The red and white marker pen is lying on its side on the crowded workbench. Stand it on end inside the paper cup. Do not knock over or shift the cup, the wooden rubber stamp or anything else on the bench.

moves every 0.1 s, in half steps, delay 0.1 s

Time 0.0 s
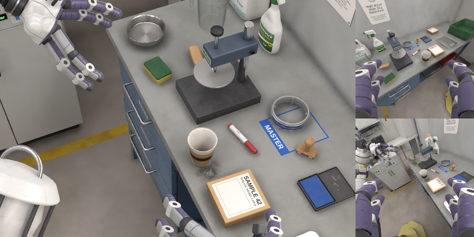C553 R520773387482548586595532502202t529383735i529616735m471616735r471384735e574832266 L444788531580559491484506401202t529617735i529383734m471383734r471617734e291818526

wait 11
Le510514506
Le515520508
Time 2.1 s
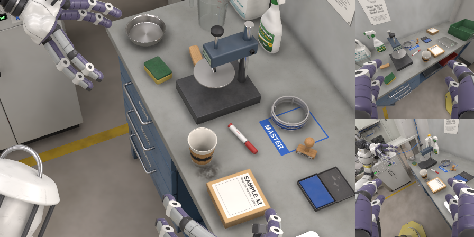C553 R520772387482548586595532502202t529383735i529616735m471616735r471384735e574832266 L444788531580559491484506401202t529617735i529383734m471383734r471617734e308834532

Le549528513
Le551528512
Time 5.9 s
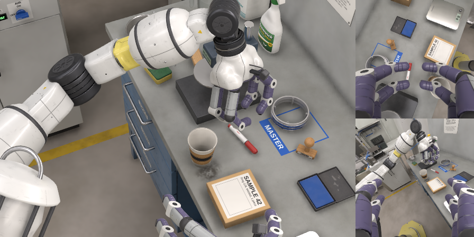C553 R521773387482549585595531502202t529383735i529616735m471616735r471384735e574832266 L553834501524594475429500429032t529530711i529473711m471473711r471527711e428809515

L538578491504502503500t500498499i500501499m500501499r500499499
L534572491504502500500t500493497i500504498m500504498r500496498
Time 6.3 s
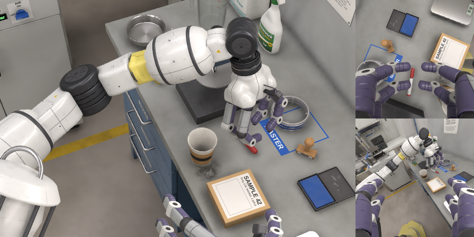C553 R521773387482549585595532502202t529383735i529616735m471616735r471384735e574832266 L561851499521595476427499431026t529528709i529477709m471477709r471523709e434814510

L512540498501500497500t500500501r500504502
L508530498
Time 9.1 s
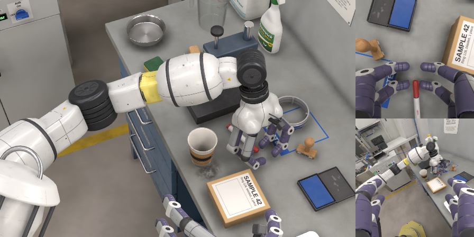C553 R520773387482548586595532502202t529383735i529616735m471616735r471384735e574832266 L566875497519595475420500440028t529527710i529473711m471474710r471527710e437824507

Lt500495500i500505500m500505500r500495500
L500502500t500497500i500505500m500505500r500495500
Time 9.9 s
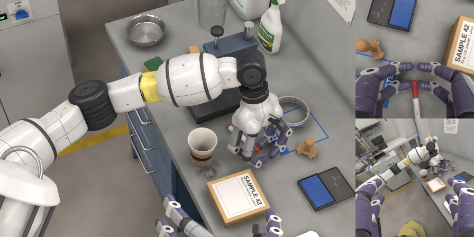C553 R520772387482548586595532502202t529383735i529616735m471616735r471384735e574832266 L566876497519595475420500440005t529516710i529486711m471479710r471522710e437825507

Lt500496500i500505499
Lt500497500
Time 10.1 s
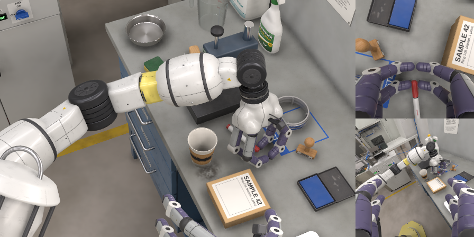C553 R520772387482548586595532502202t529383735i529616735m471616735r471384735e574832266 L566876497519595475420500440000t529514710i529489711m471479710r471522710e437825507

Lt500497500i500502500
Lt500496500
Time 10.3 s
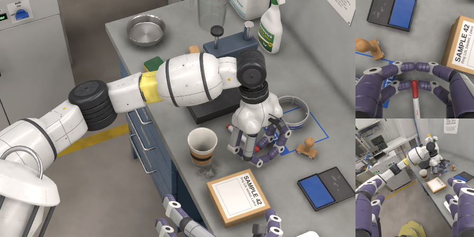C553 R520772387482548586595532502202t529383735i529616735m471616735r471384735e574832266 L566876497519595475420500440000t529511711i529489712m471479710r471522710e437825507

Lt500500499i500502498m500502499r500498499
Lt500498498i500507496m500506498r500494498
Lt500496495i500511493m500510495r500490495
Lt500493495i500513492m500512494r500487494
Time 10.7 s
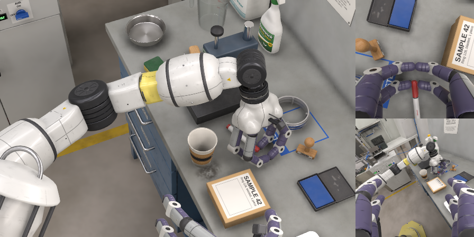C553 R520773387482548586595532502202t529383735i529616735m471616735r471384735e574832266 L566876497519595475420500440000t529512710i529490710m471480710r471521710e437825507

Li500512493m500512494r500488494
L500500500
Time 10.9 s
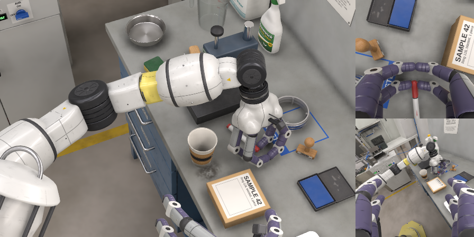C553 R520773387482548586595532502202t529383735i529616735m471616735r471384735e574832266 L566876497519595475420500440000t529512709i529492709m471480709r471520709e437825508

L500492500
L500484500
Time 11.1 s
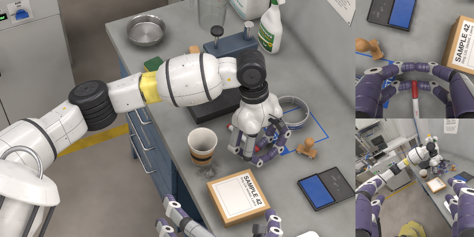C553 R521773387482548586595532502202t529383735i529616735m471616735r471384735e574832266 L566876497519595475420500440000t529512709i529492709m471480709r471519709e437824508

L500478500
L500476500
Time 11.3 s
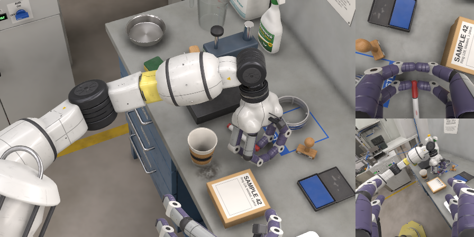C553 R521772387482548586595532502202t529383735i529616735m471616735r471384735e574832266 L566874497519595474420500440000t529512709i529492709m471480709r471519709e437823507

L500470500
L500464500
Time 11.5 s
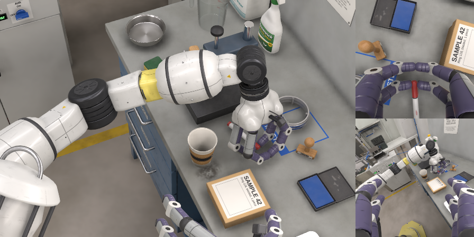C553 R521773387482548586595532502202t529383735i529616735m471616735r471384735e574832266 L566871497519595474420500440000t529512709i529492709m471480709r471519709e437821507

L500464500
L502468499
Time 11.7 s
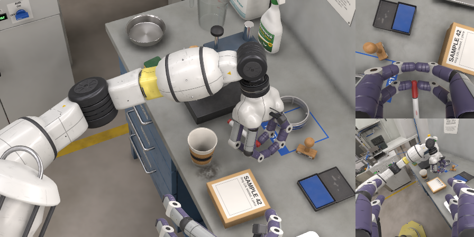C553 R520772387482548586595532502202t529383735i529616735m471616735r471384735e574832266 L566867497519595474420500440000t529512709i529492709m471480709r471519709e438819507

L502476499
L500480500
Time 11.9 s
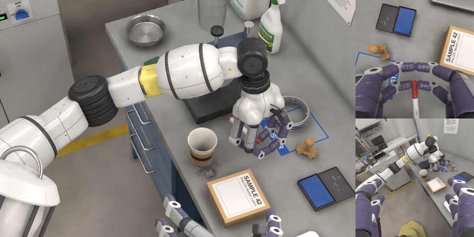C553 R520773387482548586595532502202t529383735i529616735m471616735r471384735e574832266 L566863497519595474420500440000t529512709i529492709m471480709r471519709e438817506

L500488500
hold
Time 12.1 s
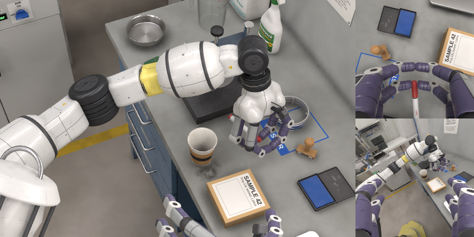C553 R521773387482548586595532502202t529383735i529616735m471616735r471384735e574832266 L566861497519595474420500440000t529512709i529492709m471480709r471519709e438816506

hold
hold
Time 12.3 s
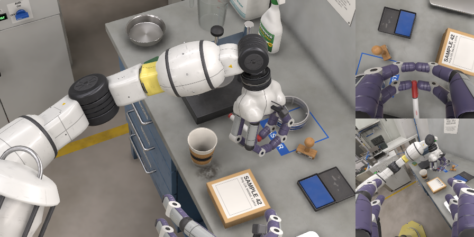C553 R521773387482548586595532502202t529383735i529616735m471616735r471384735e574832266 L566861497519595474420500440000t529512709i529492709m471480709r471519709e439816506

hold
L496484500495496496500
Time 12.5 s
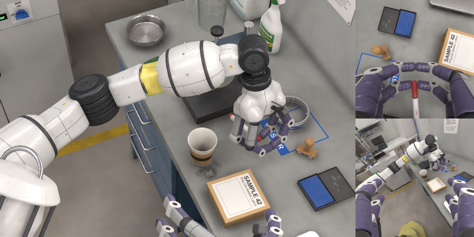C553 R520772387482548586595532502202t529383735i529616735m471616735r471384735e574832266 L566861497519595474420500440000t529512709i529492709m471480709r471519709e439816506

L494466501492494493500
L486446503485492490500
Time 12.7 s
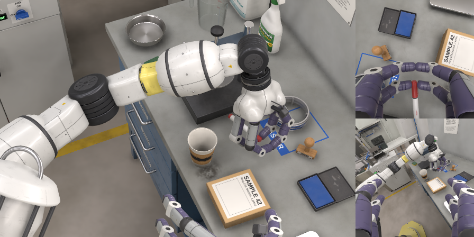C553 R521773387482548586595532502202t529383735i529616735m471616735r471384735e574832266 L566859497521594473421500438000t529512709i529492709m471480709r471519709e436817508

L483434502481488485500e458516536
L477426503479486482500
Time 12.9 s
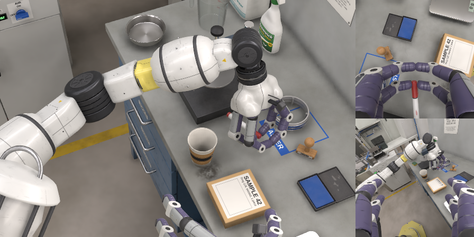C553 R521773387482548586595532502202t529383735i529616735m471616735r471384735e574832266 L565852497526591469423500436000t529512709i529492709m471480709r471519709e432818512

L471418501475486479500
L465418498475486477500
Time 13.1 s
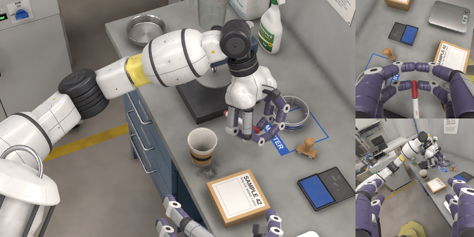C553 R521773387482548586595532502202t529383735i529616735m471616735r471384735e574833266 L562844497535587464428501431000t529512709i529492709m471480709r471519709e424820518

L463422499474486475500
L459428499474486475500
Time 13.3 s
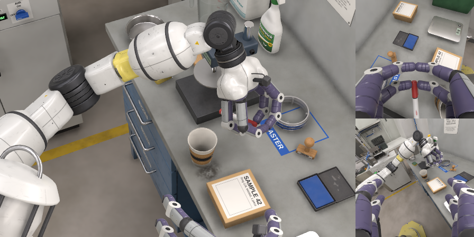C553 R521773387482548586595532503202t529383735i529616735m471616735r471384735e574833266 L559834496545580460432501426000t529512709i529492709m471480709r471519709e416824523

L456432498475486475500
L454436499475486475500
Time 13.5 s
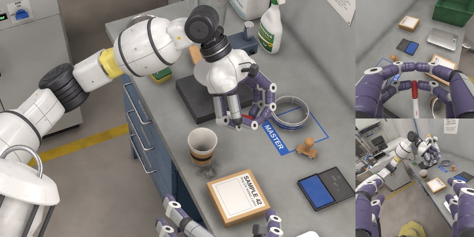C553 R520772387482548586595532503202t529383735i529616735m471616735r471384735e574833266 L555826496555572457437501422000t529512709i529492709m471480709r471519709e406828527

L453440497476488472500
L452446498478488471500
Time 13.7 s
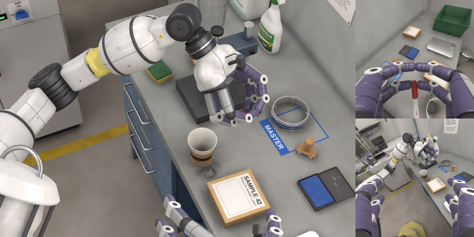C553 R521772387482548586595532503202t529383735i529616735m471616735r471384735e574833266 L551818495564563456442501418000t529512709i529492709m471480709r471519709e397833531

L450454495478488471500
L452460494478488471500
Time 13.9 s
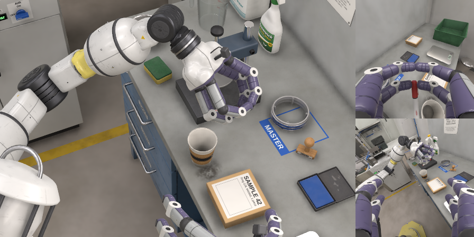C553 R520772387482548586595532503202t529383735i529616735m471616735r471384735e574833266 L546812495573553456448502415000t529512709i529492709m471480709r471519709e387839533

L453468496480488470500
L453476496482488471500
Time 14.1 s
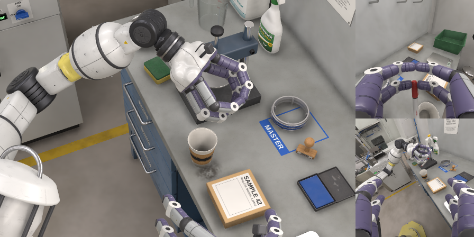C553 R520772387482548586595532503202t529383735i529616735m471616735r471384735e574833266 L541807495580542458453501412000t529512709i529492709m471480709r471519709e377845535

L454484495483486468500
L456492494485486467500
